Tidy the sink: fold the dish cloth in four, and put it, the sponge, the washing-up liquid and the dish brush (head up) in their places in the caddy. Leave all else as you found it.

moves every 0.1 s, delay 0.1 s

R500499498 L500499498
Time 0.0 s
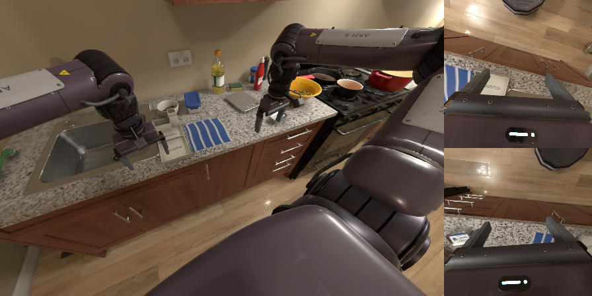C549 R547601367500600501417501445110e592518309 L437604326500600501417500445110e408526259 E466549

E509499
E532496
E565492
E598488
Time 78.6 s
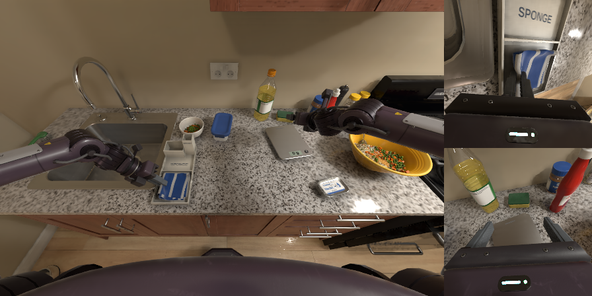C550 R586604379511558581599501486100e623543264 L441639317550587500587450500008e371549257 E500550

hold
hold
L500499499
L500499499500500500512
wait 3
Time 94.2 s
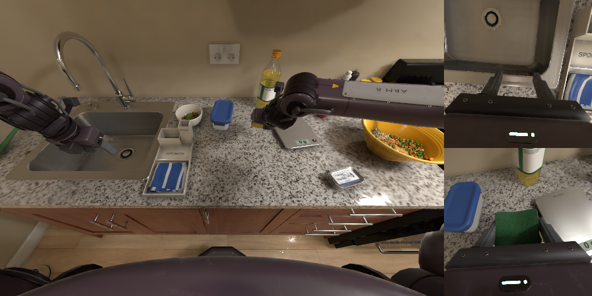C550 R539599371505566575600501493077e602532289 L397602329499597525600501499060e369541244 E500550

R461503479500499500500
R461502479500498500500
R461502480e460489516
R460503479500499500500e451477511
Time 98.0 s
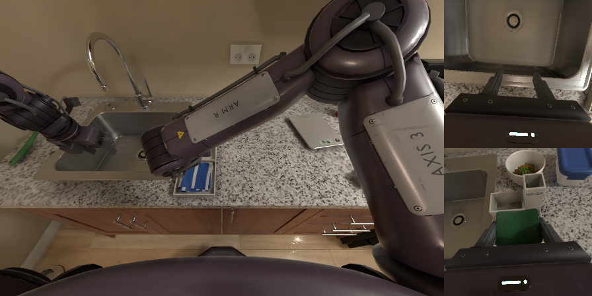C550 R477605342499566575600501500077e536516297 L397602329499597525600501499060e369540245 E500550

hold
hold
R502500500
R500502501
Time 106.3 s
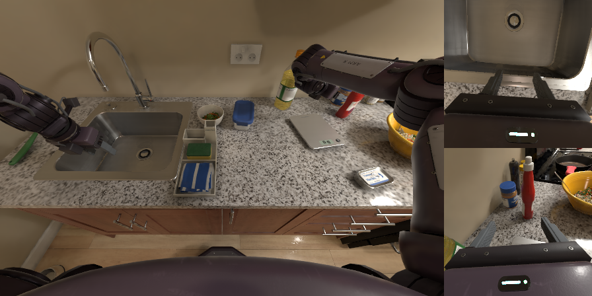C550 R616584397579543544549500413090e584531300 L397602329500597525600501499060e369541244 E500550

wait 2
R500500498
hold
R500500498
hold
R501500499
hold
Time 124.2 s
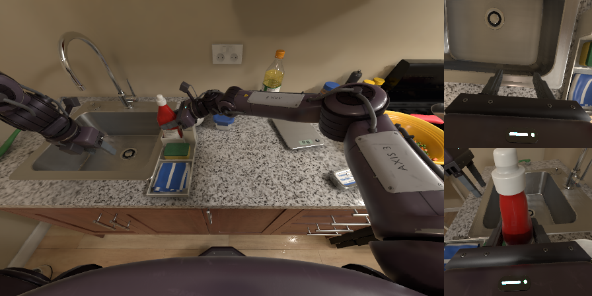C550 R443596361409542500500500600050e562546308 L397602329500597525600501499060e369541244 E500550

hold
hold
hold
hold
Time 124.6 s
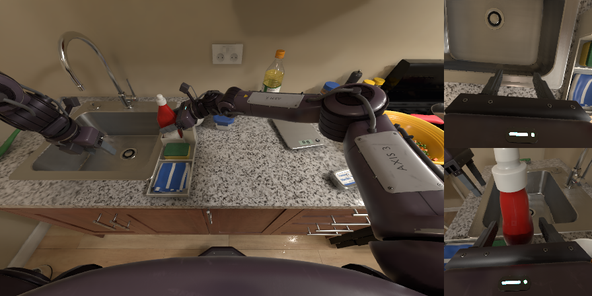C550 R443597361409542500500501600082e562546308 L397602329500597525600501499060e369541244 E500550

hold
hold
hold
hold
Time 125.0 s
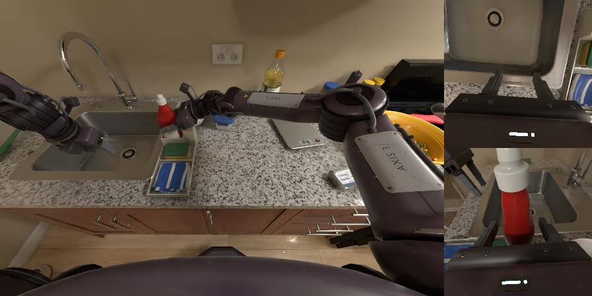C550 R443597361409542500500501600082e562546308 L397602329500597525600501499060e369541244 E500550

hold
R505497498
R510494498
R517489499
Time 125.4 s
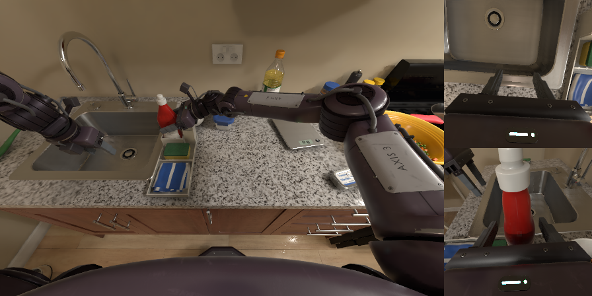C550 R444596361409542500500501600082e563545308 L397602329500597525600501499060e370541244 E500550

R524485499
R532480499
R539476499e527483491
R543476498
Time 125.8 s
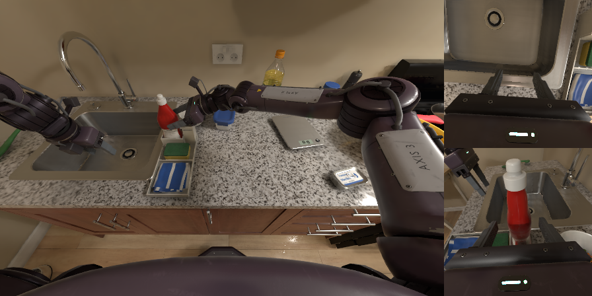C550 R453590361409542500500500600082e572541306 L397602329500597525600501499060e369541244 E500550

R544478496499500499500
R544482494499502498500
R544487492499505498500
R543492489499508497500
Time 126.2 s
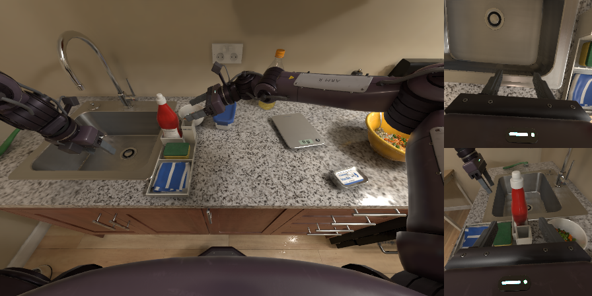C550 R472581360410543501502501600082e587533299 L397601329500597525600501499060e369541244 E500550

R544496487499510495500
R545498486499511495500
R546500485499511495500
R546500485499511495500e530494467
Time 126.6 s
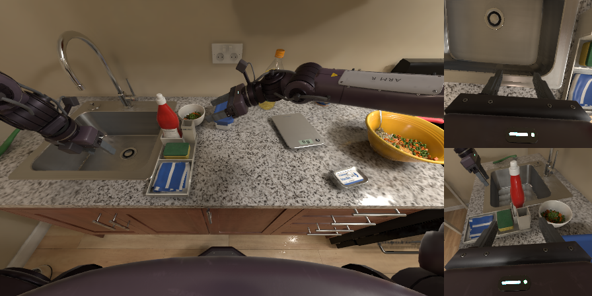C550 R491579355414549514517502599082e603529287 L397602329500597525600501499060e369541244 E500550

R547499485499512495500
R548498485499512495500
R548499485498511495500
R546500484497512494500
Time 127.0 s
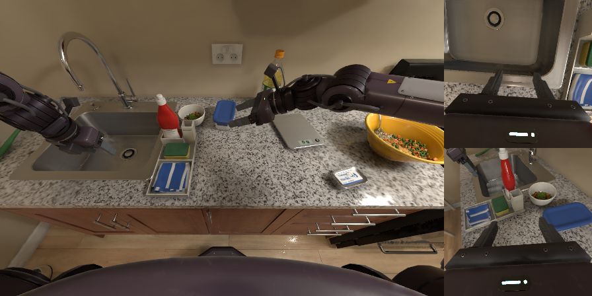C550 R511579348421555528535501594082e617529270 L397602329500597525600501499060e369541244 E500550

R544502482496513494500e519517467
R542504479495513493500
R541506478494514493500
R542506478494515493500
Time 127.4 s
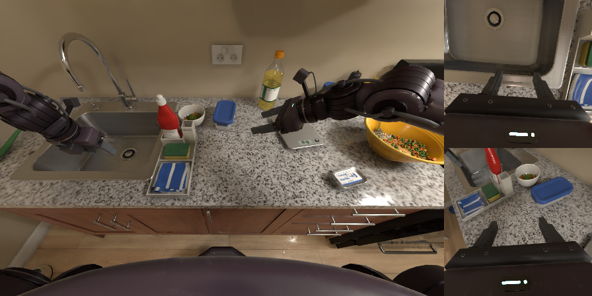C550 R530580341433563539552503585082e626537254 L397602329500597525600501499060e369541245 E500550

R543506478494514493500
R543505478494514493500
R542504479494514493500
R542505479494514493500
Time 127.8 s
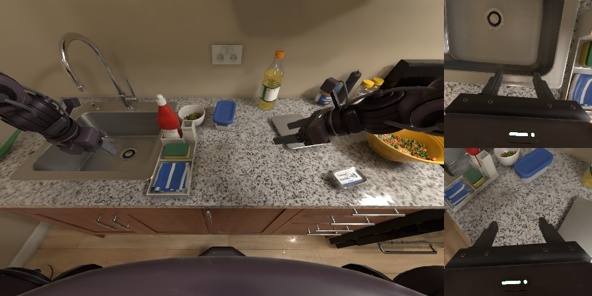C550 R549583331449572546570504572082e630547241 L397602330500597525600501499060e369541245 E500550

R542505479494514493500
R537503482495512494500
R529502486496510496500
R519502490497507497500
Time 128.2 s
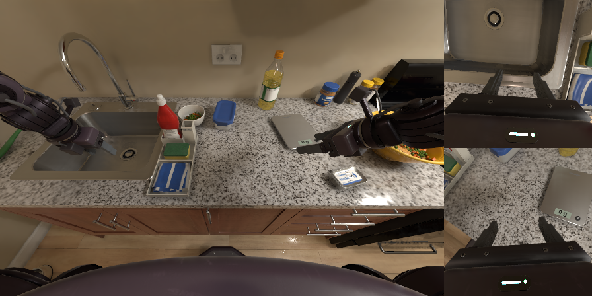C550 R566585323465580549583502556082e630556233 L397602330500597525600501499060e369541245 E500550

R511501493498504498500
R506500496
hold
hold
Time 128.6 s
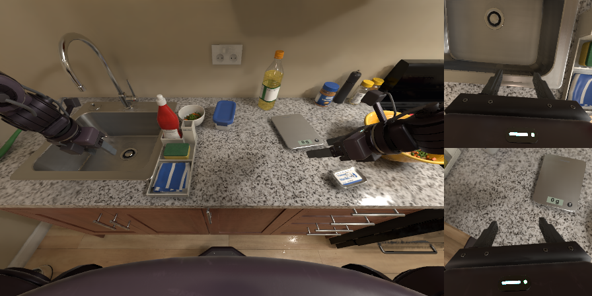C550 R571586320470582549586501550082e630558231 L397602330499597525600501499060e369541245 E500550

hold
hold
R500500499
R499500499
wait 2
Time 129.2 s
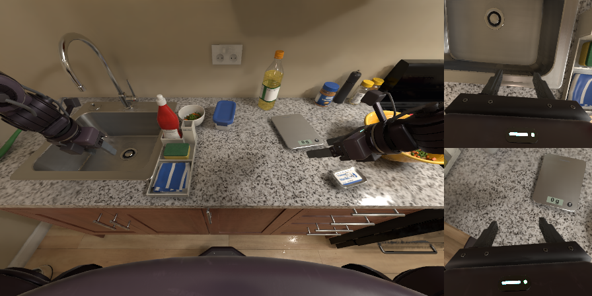C550 R571586320471582549586501550082e630558231 L397602330499597525600501499060e369541245 E500550

hold
B500501500
B500506500
B500514500
B500522500
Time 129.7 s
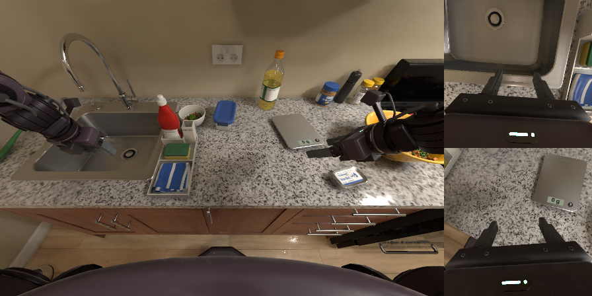C550 R571586320470582549586501550082e629558231 L396602330499597525600501499060e368541245 E500550

R495498499500500499500 B500529500
B500535500
B500541499
B500547499
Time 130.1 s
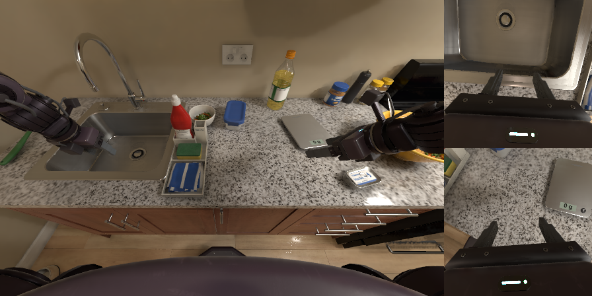C550 R571586320471582549586501550082e632557231 L396602330499597525600501499060e371541245 E500550

B500552500
B500556500
B500559500
B500563499
